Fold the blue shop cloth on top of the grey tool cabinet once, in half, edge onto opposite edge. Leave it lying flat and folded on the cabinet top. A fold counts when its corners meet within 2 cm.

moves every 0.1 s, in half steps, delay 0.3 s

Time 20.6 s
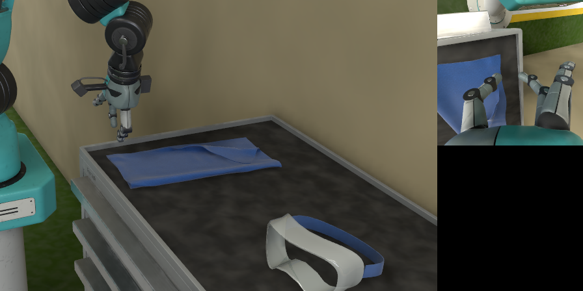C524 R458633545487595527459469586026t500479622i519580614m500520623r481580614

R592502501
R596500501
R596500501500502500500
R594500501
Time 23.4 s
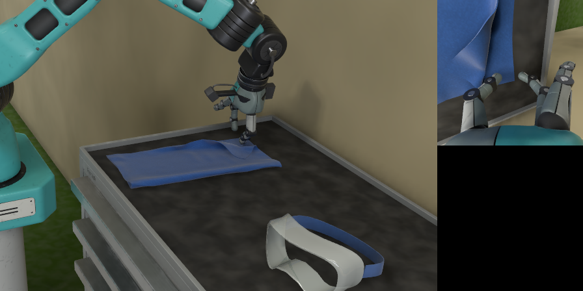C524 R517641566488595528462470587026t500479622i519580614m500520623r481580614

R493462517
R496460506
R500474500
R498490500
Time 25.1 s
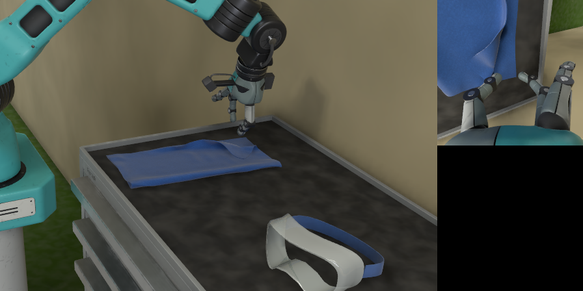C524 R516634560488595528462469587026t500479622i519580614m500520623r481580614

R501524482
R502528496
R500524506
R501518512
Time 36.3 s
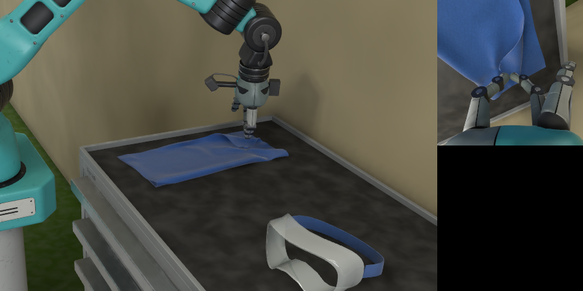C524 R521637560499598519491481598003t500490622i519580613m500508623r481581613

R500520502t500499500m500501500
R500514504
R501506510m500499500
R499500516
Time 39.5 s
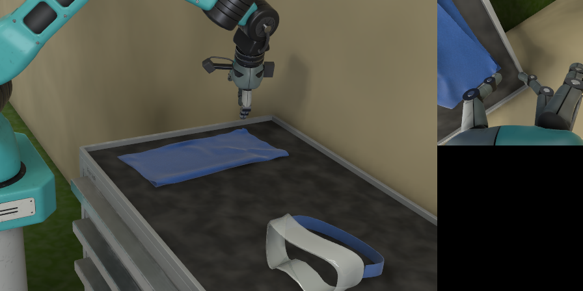C524 R519633582497594534492466594026t500479622i519586608m500519623r481586609

R498522494
R500520500
R502516504
R503508508
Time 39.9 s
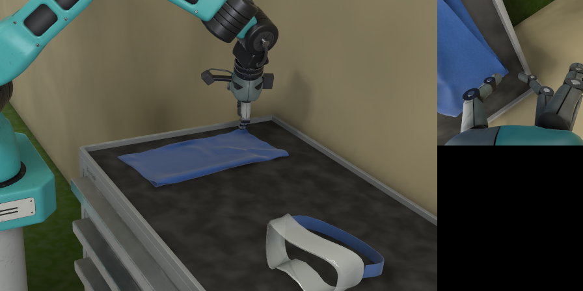C524 R519638579497593536492464593026t500479622i519586608m500519623r481586609

R503502514
R503500518
R503500518
R503500518
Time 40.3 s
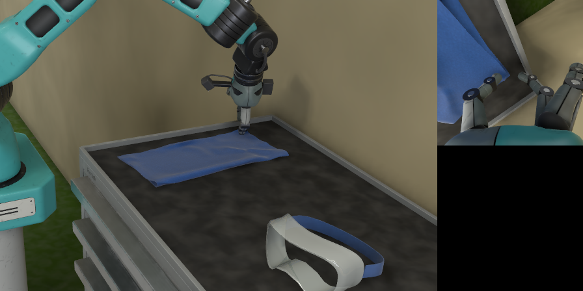C524 R519641580497593536492464593026t500479622i519586608m500519623r481586609

R503500516
R503500510
R502500506
R500502502
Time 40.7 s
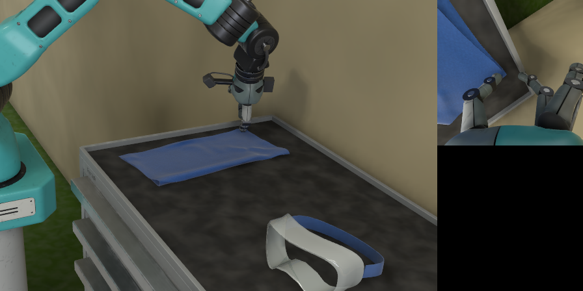C524 R520641584497593536492464593026t500479622i519586608m500519623r481586609

R500504502
hold
hold
hold
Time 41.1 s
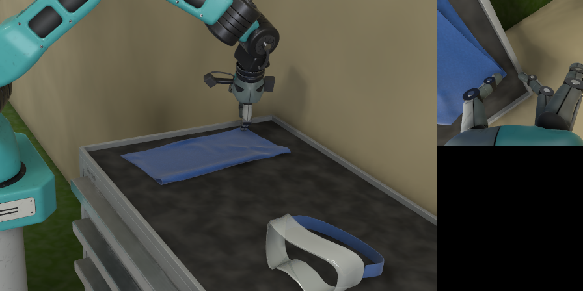C524 R520641585497593536492464593026t500479622i519586608m500519623r481586609

R500500500
R500494500
R500486500
R500476500
R500466500
R500460502
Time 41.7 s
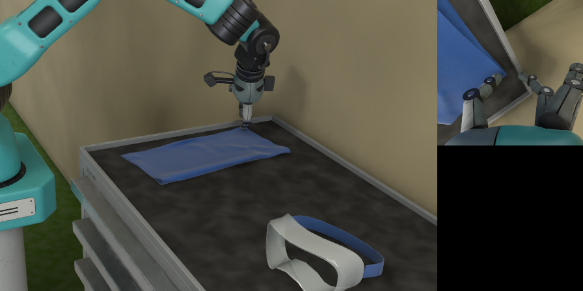C524 R520640585497593536492464593026t500479622i519586608m500519623r481586609

R500460500
R500474500
hold
hold
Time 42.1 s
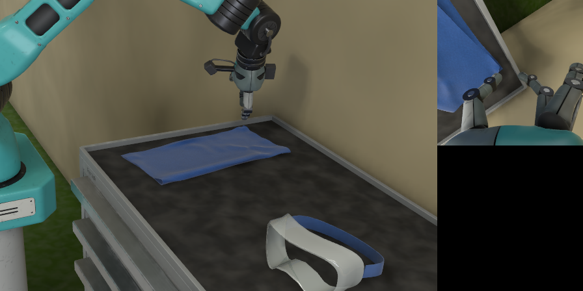C524 R520633585497593536492464593026t500479622i519586608m500519623r481586609

hold
R490482495t500496500m500504500
R477462488t500493500m500507500
R467450482t500490500m500511500
R462450481498500500500t500488500m500512500
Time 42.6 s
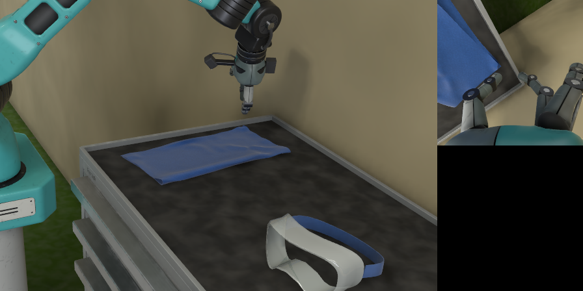C524 R520631585497593536492464593026t500479622i519586608m500519623r481586609

R458448481492500501500t500487500m500512500
R454446481486500499500t500487500m500512500
R452448482480500500500t500487500m500512500
R452452482478500498500t500487500m500513500
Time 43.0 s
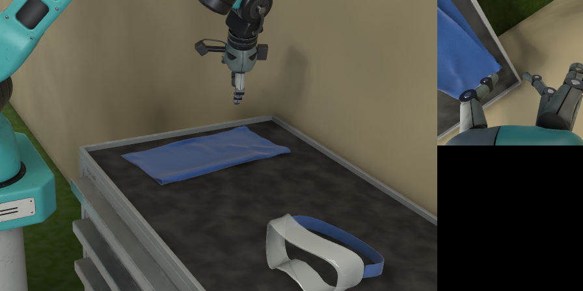C524 R515623582497593536492464593039t500473622i519586608m500527623r481586609

R454456481478500498500t500487500m500513500
R455460483478500500500t500488500m500512500
R457464483478500500500t500486500m500512500
R459466485480500500500t500488500m500512499
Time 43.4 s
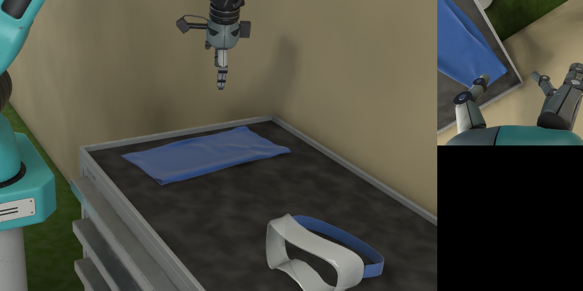C524 R505611578498597524492476597070t500457622i519586608m500542624r481586609

R461468485480500500500t500490500
R465474487482500499500m500505500
R475484492t500496499m500502500
hold
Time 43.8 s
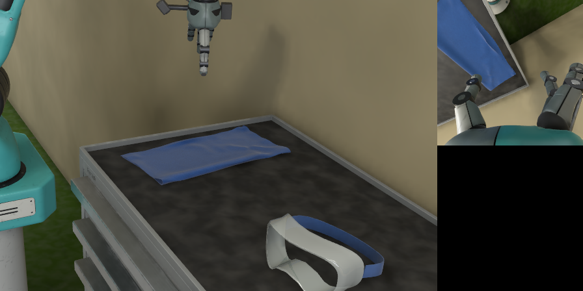C524 R496603574499600509492491599100t500443622i519586608m500558623r481586609

hold
Rt500499500
Rt500499500
hold
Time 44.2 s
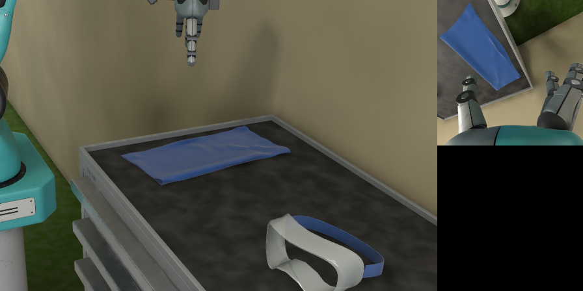C524 R490600572500600501492499600106t500437622i519586608m500563623r481586609

hold
hold
hold
hold
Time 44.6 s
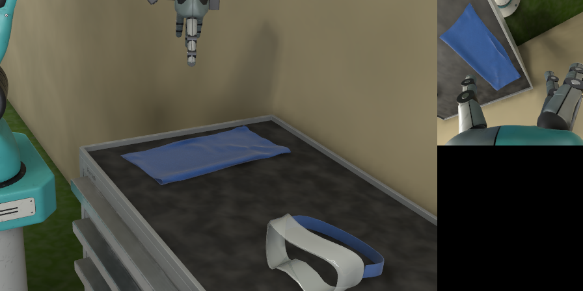C524 R491600572500600500492499600106t500436622i519586608m500563623r481586609

hold
hold
hold
hold
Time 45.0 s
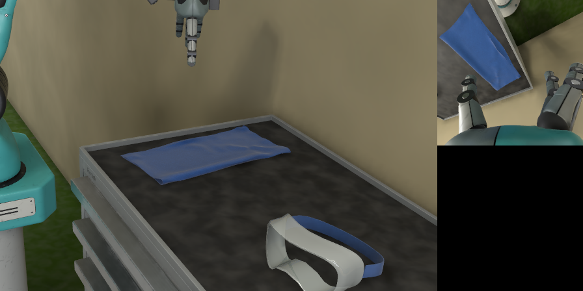C524 R491600572500600500492499600106t500436622i519586608m500563623r481586609

done
